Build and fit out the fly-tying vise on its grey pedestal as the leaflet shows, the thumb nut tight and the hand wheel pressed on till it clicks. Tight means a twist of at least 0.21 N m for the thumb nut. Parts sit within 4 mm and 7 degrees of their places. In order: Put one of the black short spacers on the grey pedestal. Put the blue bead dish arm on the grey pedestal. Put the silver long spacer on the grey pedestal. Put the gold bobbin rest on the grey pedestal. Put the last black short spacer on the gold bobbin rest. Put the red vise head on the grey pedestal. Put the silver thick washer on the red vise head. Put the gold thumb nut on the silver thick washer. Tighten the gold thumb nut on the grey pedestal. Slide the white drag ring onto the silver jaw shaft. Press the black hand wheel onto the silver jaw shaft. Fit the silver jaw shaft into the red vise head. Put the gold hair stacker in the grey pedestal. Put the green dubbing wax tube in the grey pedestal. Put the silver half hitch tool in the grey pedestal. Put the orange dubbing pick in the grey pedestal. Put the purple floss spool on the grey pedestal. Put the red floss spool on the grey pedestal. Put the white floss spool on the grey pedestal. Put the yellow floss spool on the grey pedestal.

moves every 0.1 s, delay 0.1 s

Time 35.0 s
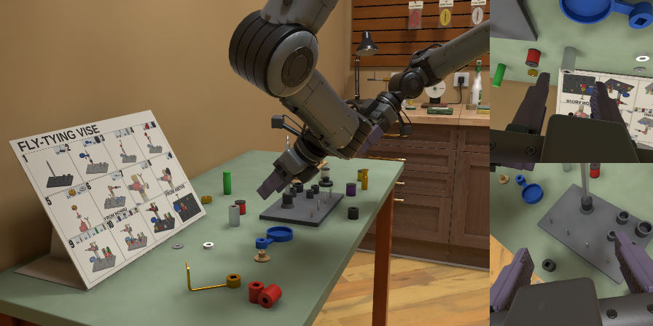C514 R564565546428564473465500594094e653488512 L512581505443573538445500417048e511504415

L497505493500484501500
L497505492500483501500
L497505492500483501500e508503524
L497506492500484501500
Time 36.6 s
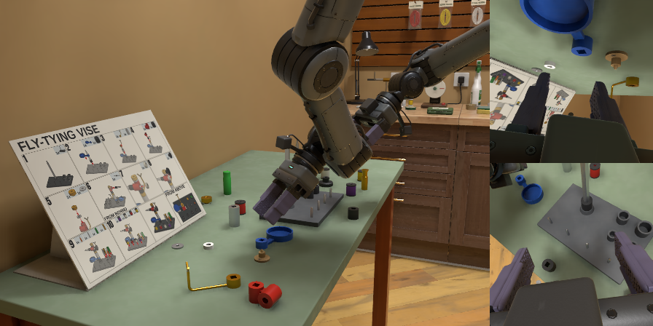C514 R564565546428564473465500594094e653488512 L508591490434570471540499408048e527509442

L500503495500492500500
L500502497500495500500
L500501498500497500500
hold
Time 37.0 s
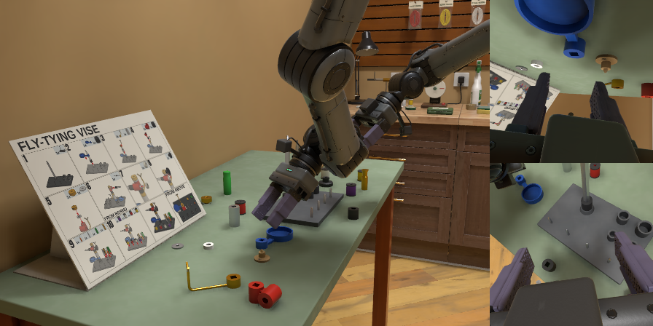C514 R564565546428564473465500594094e653488512 L509592488438569464550499413048e529509443

hold
L499501499
L497505499
L496511499
L494517498501500501500
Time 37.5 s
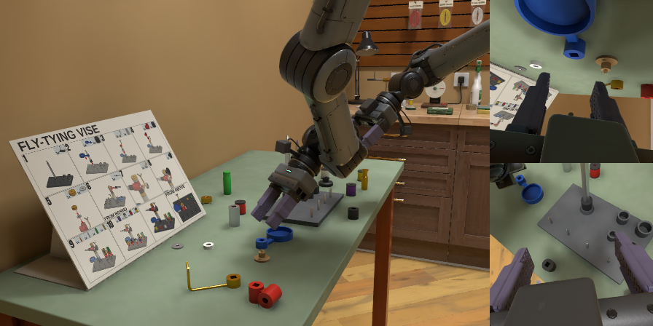C514 R564565546428564473465500594094e653488512 L508593488438569463550499414048e530510443

L493521497
L494517497500500500500
L497511499
L499506500
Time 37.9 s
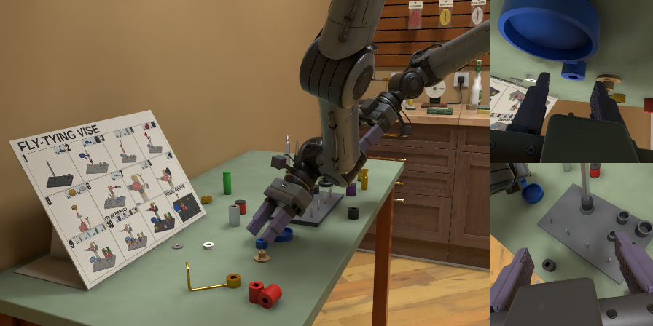C514 R564565546428565473465500594094e653488512 L505601487438569463551500414048e538512442

L500504500
L501503501
L501502501
hold
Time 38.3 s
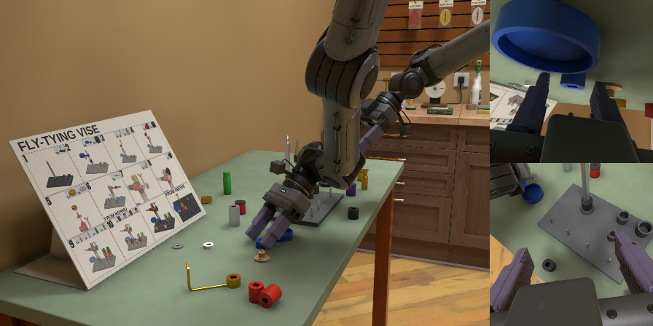C514 R564565546428564473465500594094e653488512 L505603487438569463551500414048e540513443

hold
L499500500500500500460
L500500500500500500460
L500500500500500500460
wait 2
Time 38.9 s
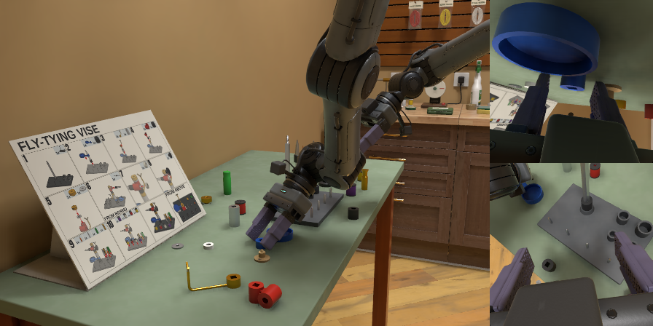C514 R564565546428564473465500594094e653488512 L505603487438569463551500414048e540513443

L500500500500500500462
hold
hold
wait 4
L499477503500502500500
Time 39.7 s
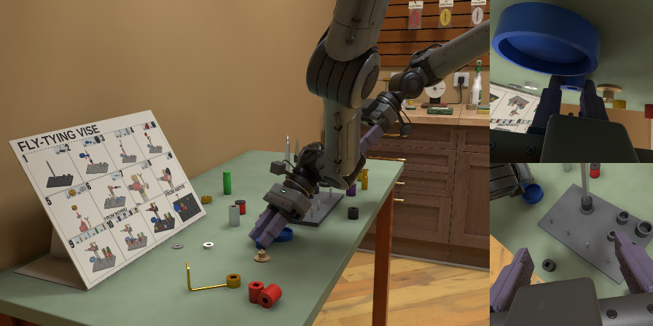C514 R564565546428564473465500594094e653488512 L505603487438569463551500414024e540513443

L500458505500505500500
L500465505500510500500
L501480507499515500500e465487495
L503485509499517500500
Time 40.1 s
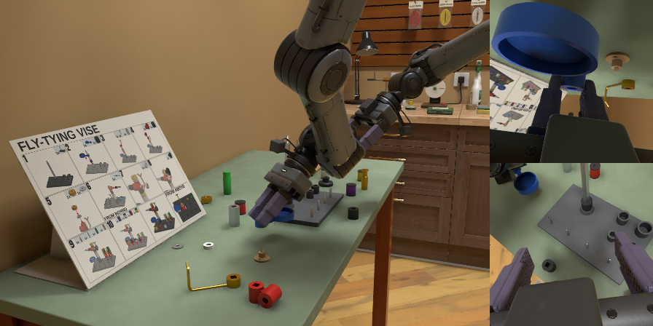C514 R564565546428564473465500594094e653488512 L505591489435570470543501410024e526509440

L502485509500518500500
L502486510500518500500
L503486510500518500500
L503486511500518500500
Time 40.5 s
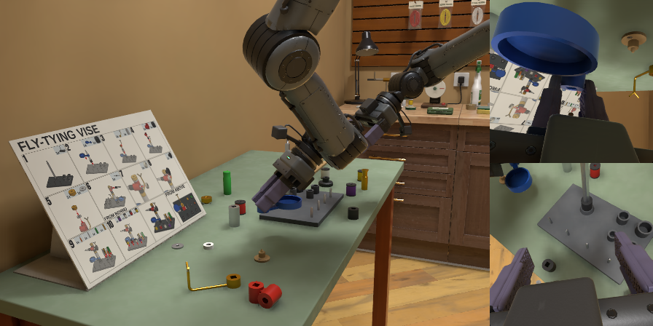C514 R564565546428564473465500594094e653488512 L506584493429569488517500401024e514504439

L502487511500518500500
L503488512500518500500
L504487512500518500500
L504487511500518500500
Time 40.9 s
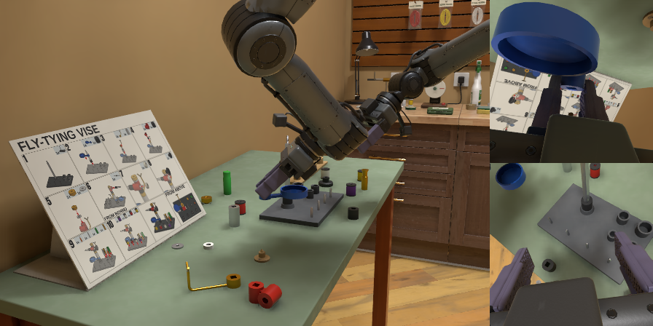C514 R564565546428564473465500594094e653488512 L507578498428569508489500401024e506498438

L504487511500518500500
L505487512500518500500e490494489
L505487513500518500500
L505488511500518500500
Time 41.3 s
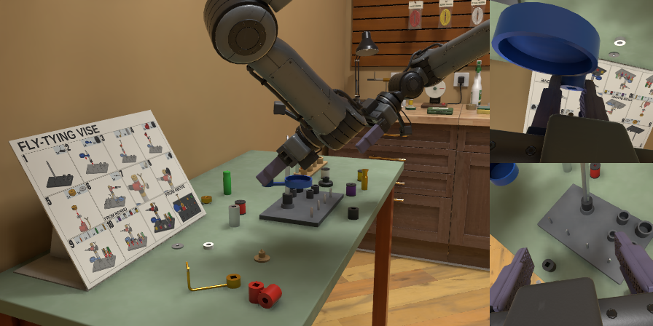C514 R564565546428564473465500594094e653488512 L509572503433569527462500408024e500493435

L504487511500519500500
L505488511500518500500
L505488511501518500500
L505489511501518499500
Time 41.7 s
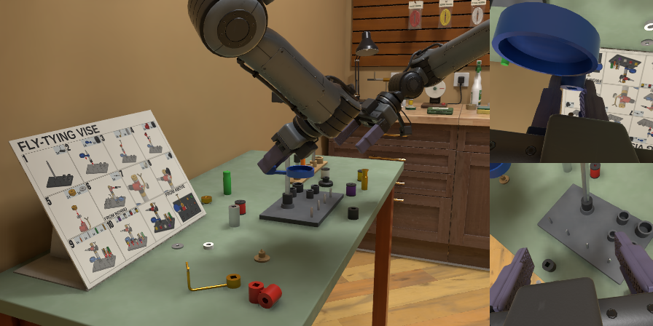C514 R564565546428564473465500594094e652488512 L511567509443569544438499422024e495490427

L505489511500519499500
L505489512500519500500
L505490512500518500500
L504491512500518499500
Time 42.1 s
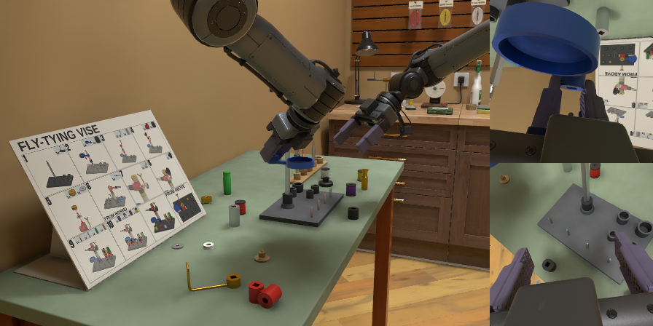C514 R564565546428564473465500594094e652488512 L514562514458569559418499442024e491486417

L503491511500518499500
L504492511500518499500
L505493512500518500500
L506493512500519500500
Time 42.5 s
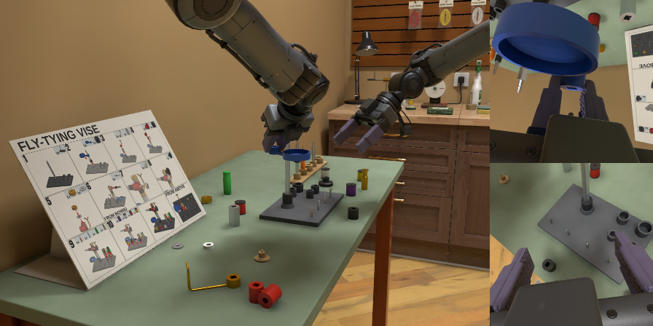C514 R564565546428564473465500594094e652488512 L515558519476569568406500467024e487480413

L505492512500519500500
L504492511500518500500
L505492511500518499500
L506492512500518499500
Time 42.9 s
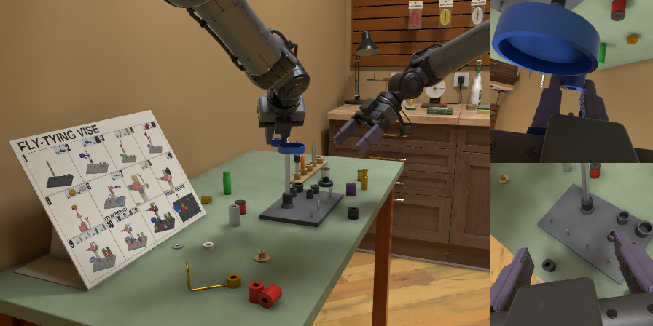C514 R564565546428564473465500594094e652488512 L518555524496569572400500494024e482473415

L505493512500518500500
L505493511500518500500
L505493510499518500500
L506492510500518500500
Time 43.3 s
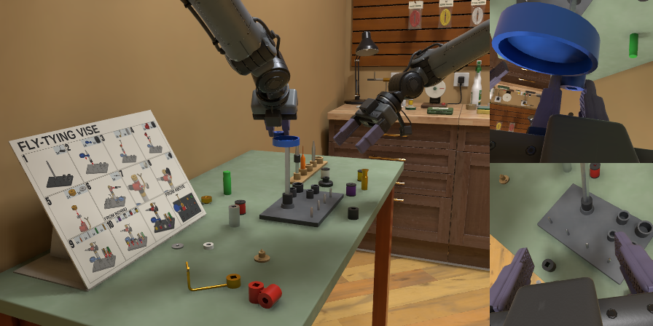C514 R564565546428564473465500594094e652488512 L520552529516569570402500522024e479466421

L506492510500518500500
L505493510500518500500
L505493510500519500500
L505493509500518500500
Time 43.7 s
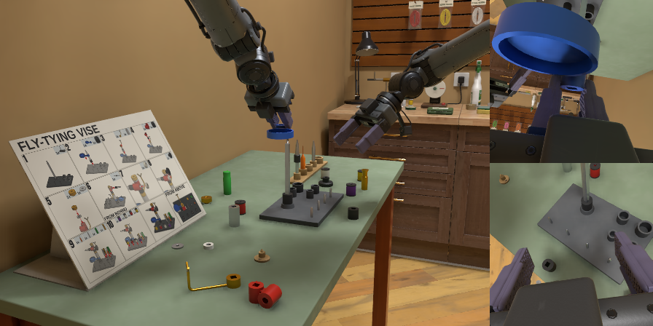C514 R564565546428564473465500594094e652488512 L523548534535569563412500548024e477460429

L505495510500517500500
L508507516499514500500
L511517523500509500500
L509515516500504500500
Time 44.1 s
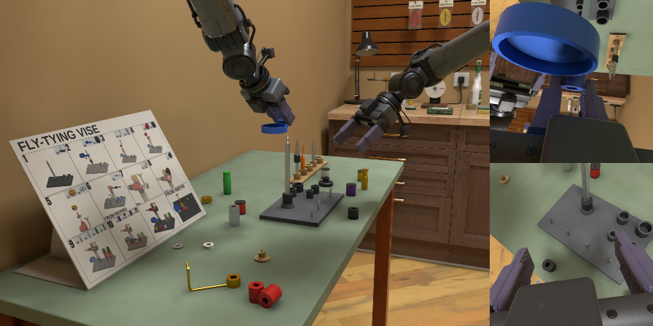C514 R564565546428564473465500594094e652488512 L525548539550569552427500569024e478456441

L503508505
L499504499
hold
hold
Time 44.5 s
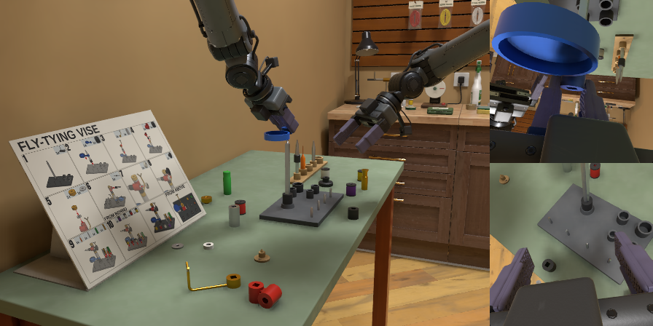C514 R564565546428564473465500594094e652488512 L527552544552569550430500571024e481459447

hold
L500500500500501500500
L500501501
L500502502
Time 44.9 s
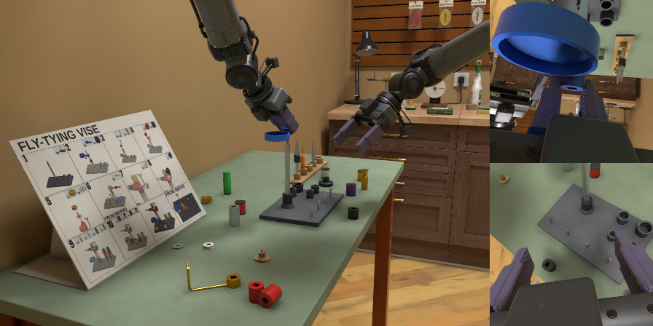C514 R564565546428564473465500594094e652488512 L527552544552569550431500572024e481459447

L501503501
L501504501501500500500
L501504500
L501505500
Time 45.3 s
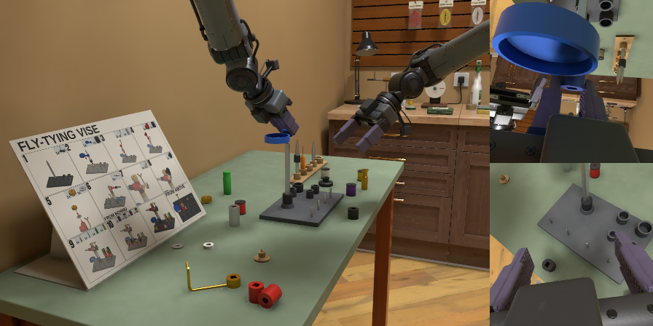C514 R564565546428564473465500594094e652488512 L528554544552569550431500572024e482460448

L500505500
L500505500
L500505500
L500505500
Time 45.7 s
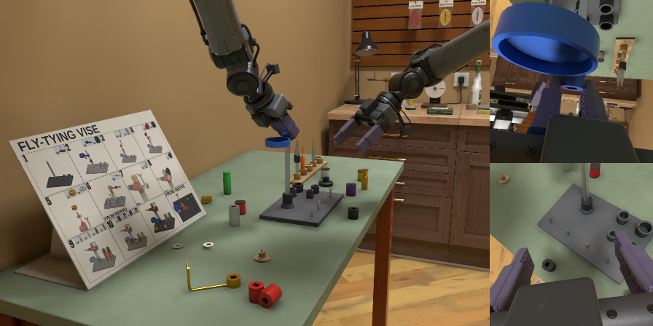C514 R564565546428564473465500594094e652488512 L528556544552569550431500572024e483462448

L500505500
L500505500
L499504500
L499503500
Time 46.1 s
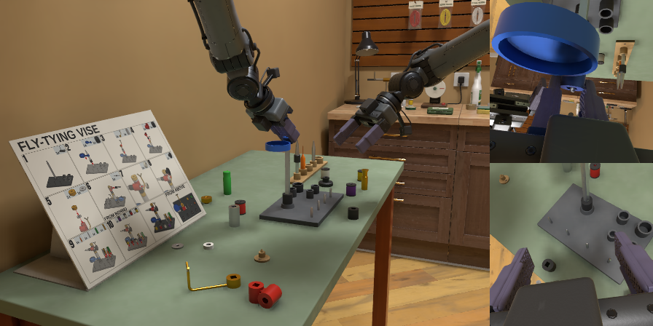C514 R564565546428564473465500594094e652488512 L528558544552569550431500572024e484463448

L499503500
L500504499
L500506499
L500507500
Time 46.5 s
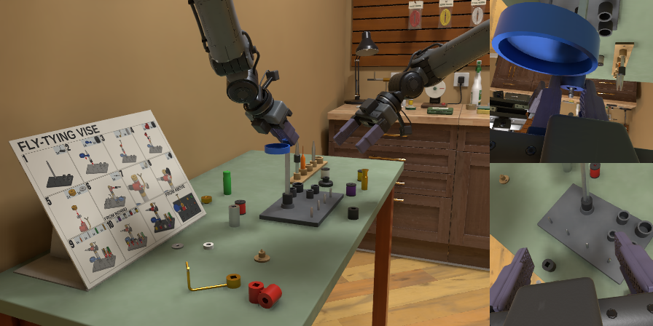C514 R564565546428564473465500594094e652488512 L528560544552569550431500572024e484464449

L500506500
L501506500
L500506500
L500505500
